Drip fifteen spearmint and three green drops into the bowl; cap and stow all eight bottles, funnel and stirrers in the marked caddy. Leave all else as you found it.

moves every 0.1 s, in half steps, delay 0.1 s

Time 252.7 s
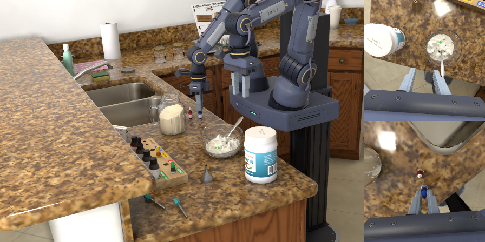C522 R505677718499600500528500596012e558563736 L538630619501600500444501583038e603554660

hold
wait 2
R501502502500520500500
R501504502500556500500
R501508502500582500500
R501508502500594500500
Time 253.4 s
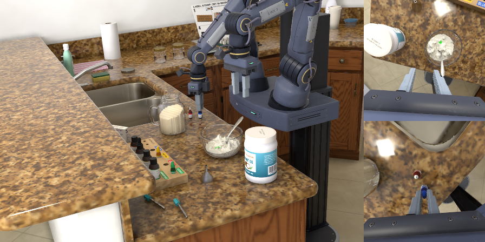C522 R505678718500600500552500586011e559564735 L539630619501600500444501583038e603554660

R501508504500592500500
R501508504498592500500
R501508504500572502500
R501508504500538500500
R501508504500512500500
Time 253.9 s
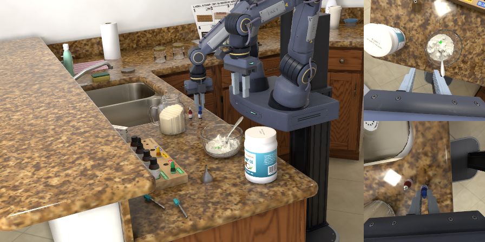C522 R505678718499600500596501530011e566570728 L539630619501600500444501583038e603554660

hold
hold
R501502504500500500518
R501498504
hold
hold
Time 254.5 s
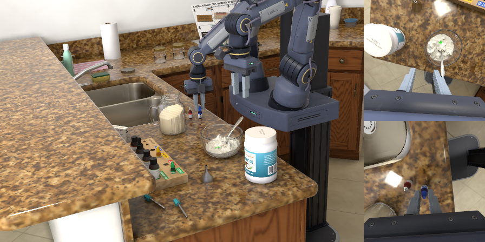C522 R505678718500600500596500527024e566570728 L538630619501600500444501583038e603554660

R503498503
hold
hold
hold
R501500504511472505500
R502500507522444510500e533518486
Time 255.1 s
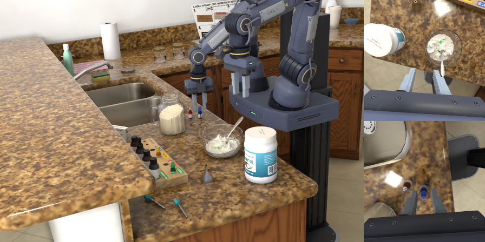C522 R505677718500600500596501527029e567570728 L538630619501600500444501583038e603554660

R503500505527432515500
R501500504525432517500
R499500504522430520500
R497500503519432523500
R498498500516432527500
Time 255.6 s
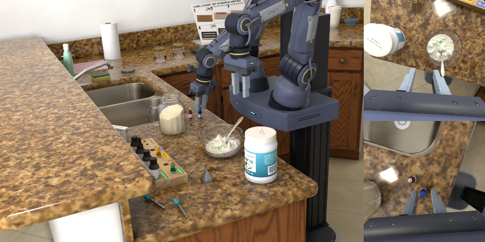C522 R505678719482597516566500575029e577574726 L539630619501600500444501583038e603554660

R499498498513438524500
R500498500508460517500
R500498502502484507500
hold
hold
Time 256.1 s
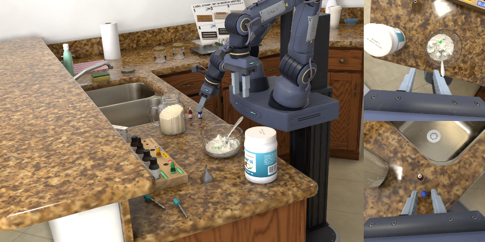C522 R505677718459591512528500596029e586574729 L539630619501600500444501583038e603554660

R501500502500502500471
hold
hold
R501498502
hold
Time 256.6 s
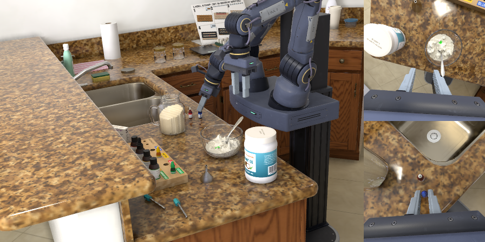C522 R505678718459591512529500596013e586574729 L538630619501600500444501583038e603554660

hold
hold
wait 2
Re481484510
Re467472516
Re462470519
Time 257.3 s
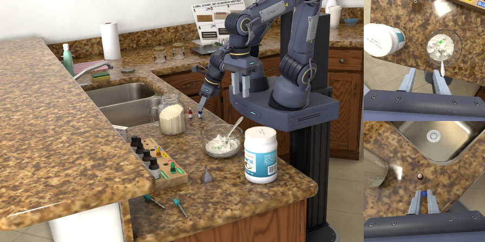C522 R505677718460591512529500596012e585573730 L539630619501600500444501583038e603554660

Re465474518
R501490502e472474522
R502460500e496472534
R504434501e510466550
R504420501e505460563
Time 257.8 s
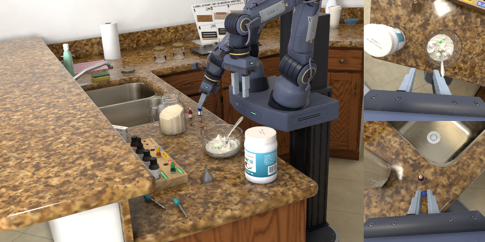C522 R505672718460591512529500596012e578565736 L538630619501600500444501583038e603554660

R501432502e494464558
R499460504e493478535
R500488502
hold
hold
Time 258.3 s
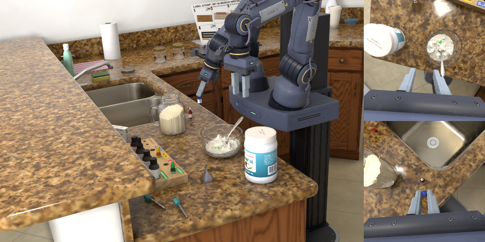C522 R505661718460591512529500596012e577558747 L538630619501600500444501583038e603554660

hold
hold
Re490494508
hold
hold
hold
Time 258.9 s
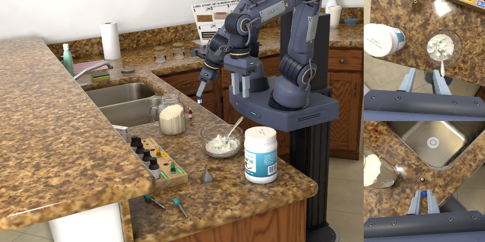C522 R505661718459591512529500596012e576558748 L538630619501600500444501583038e603554660

hold
B500505500
B500517500
R502498500 B500532499
B501546499
B501555499
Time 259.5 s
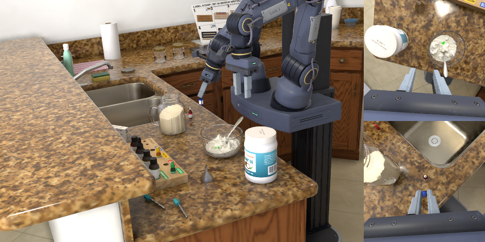C522 R507661713460591512529500596012e579558742 L541630614501600499444501583038e605554654

B501560499
B501559499
B501554499
B500545500
B500531500
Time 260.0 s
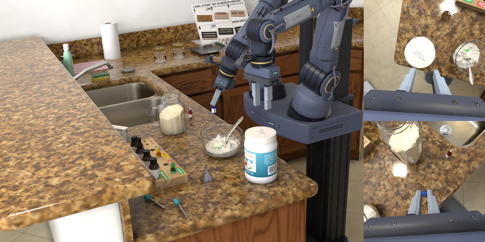C522 R519661685460591513529500596012e590558715 L552631585501600500444501583038e617554627

B500516500
hold
hold
hold
hold
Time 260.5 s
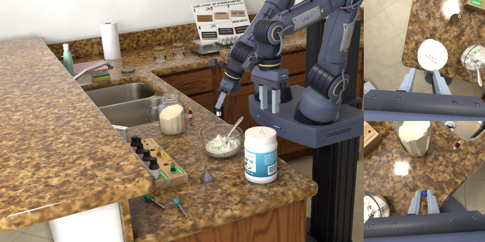C522 R522661678460591512529500596012e593557707 L555630579501600499445501583038e620554619

hold
hold
hold
L501498502
hold
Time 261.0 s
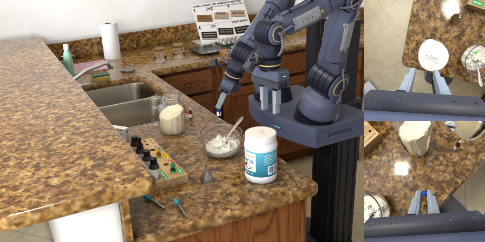C522 R522661677460591513529500596012e594558707 L556630578501600500444501583038e620554619

R481498485500490500500
R445498457500472500500
R415498437500458500500
R406500433498452500500
R405500435498452501500
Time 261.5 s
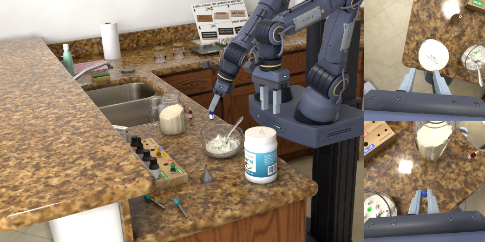C522 R512661669458591506513499599012e584558704 L556630578501600500444501583038e620554619

R405498435498452501500
R406496433498452501500
R401496427498450500500
R403496428500450500500
R404498430498452501500
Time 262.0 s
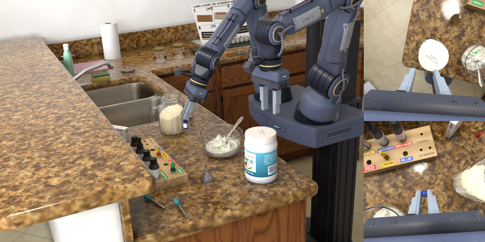C522 R487661651460591488470500595012e557562702 L556630578501600500444501583038e620554619

R411500436498454501500
R416500440498456501500
R426510448498464500500
R446524462498476500500
R469526476498486501500
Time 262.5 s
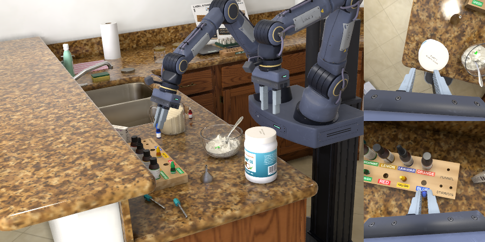C522 R464662634468591473436500577012e532575702 L556630578501600500444501583038e620554619

R488514489
hold
hold
hold
hold
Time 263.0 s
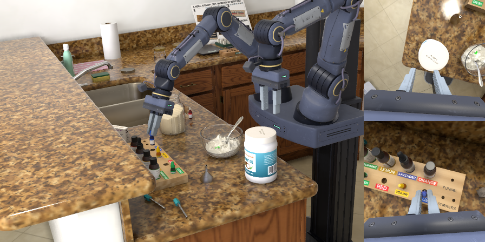C522 R460666631469590470431500572012e527581701 L556630578501600500444501583038e620554619

R501504502491500510500
R503510503481500520500
R507512506475500525500
R507510506477500525500
R507506504485500517500
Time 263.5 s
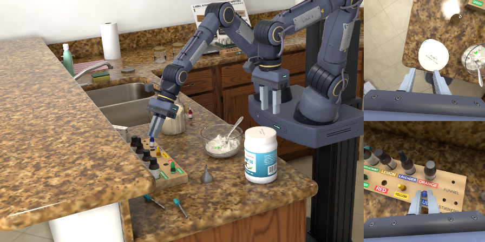C522 R460668631457581459431500572012e530577703 L556630578501600500444501583038e620554619

R503500503
hold
hold
R501502504
R503506505
R503508505
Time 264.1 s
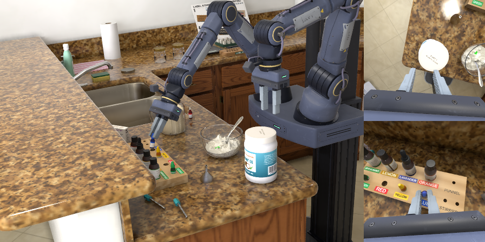C522 R461669631453577456431500572012e532576702 L556630578501600500444501583038e620554619

R501506502
R501504502
R503504505
R504502507
R504502507
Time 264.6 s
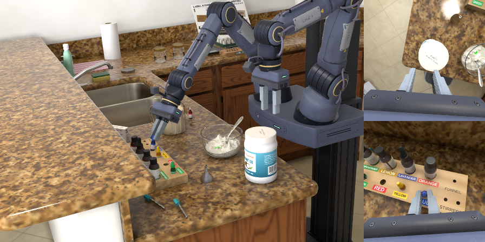C522 R461671632454577456431500572012e532576702 L556630578501600500444501583038e620554619

R503502505503500497500
R501502502509500490500
R498502500512500486500
R497502497512500485500
R497502497512500486500
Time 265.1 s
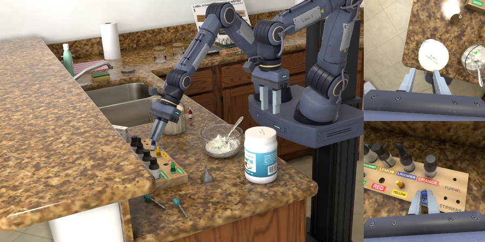C522 R461672632458581460431500572012e530578702 L556630578501600500444501583038e620554619

R497500497512500486500
R494502499511500488500
R494504499509500490500
R496504499508500492500
R498504500
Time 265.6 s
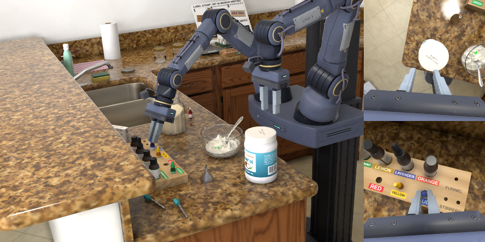C522 R460673631468589469431501572012e526583700 L556630578501600500444501583038e620554619

R500506502
R500504502
hold
hold
R500498502500500500518
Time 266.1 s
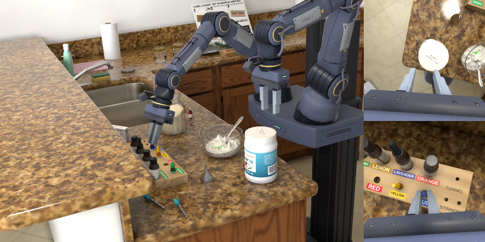C522 R460674630470591471431500573012e525585699 L556630578501600500444501583038e620554619

hold
hold
hold
hold
hold
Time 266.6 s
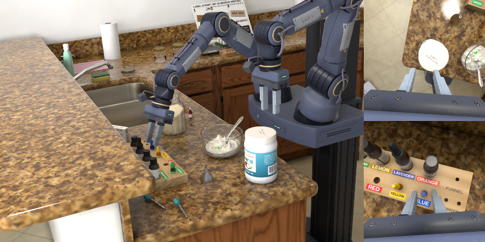C522 R459674630470591471431500573030e525585699 L556630578501600500444501583038e620554619

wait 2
R499464535500502498507
R495432569500504498500
R478436594503506497500
R461464604506508493500
R448486607506508493500
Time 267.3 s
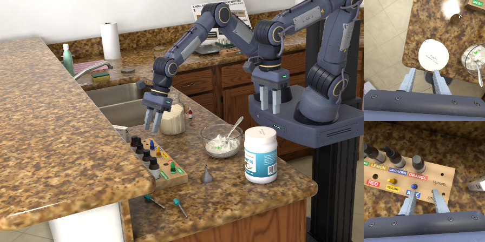C522 R458664642470591472433501574037e526577708 L556630578501600500444501583038e620554619

R445492610506508493500
R447500610506508493500
R449504605506508493500
R445516604506508493500
R446528600506508493500
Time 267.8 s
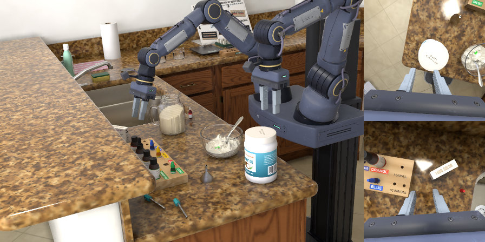C522 R444663670474594479439501579037e519576721 L556630578501600500444501583038e620554619

R452538593505508495500
R461544583505508495500
R468550562503506497500
R476550539502504499500
R487532519
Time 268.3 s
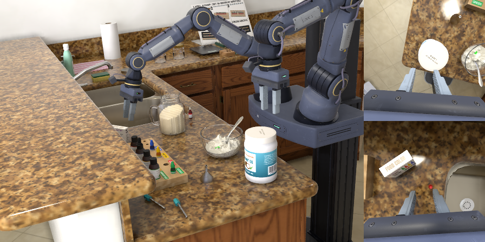C522 R431674692478596485444500583037e510585729 L556630578501600500444501583038e620554619

R498510508500500500500
hold
R502498500
hold
R500502500
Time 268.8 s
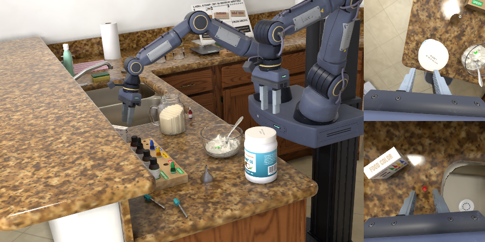C522 R430678694479597485445500583037e508588730 L556630578501600500444501583038e620554619

R498514500
R494528499
R490536498
R491536496
R495522497
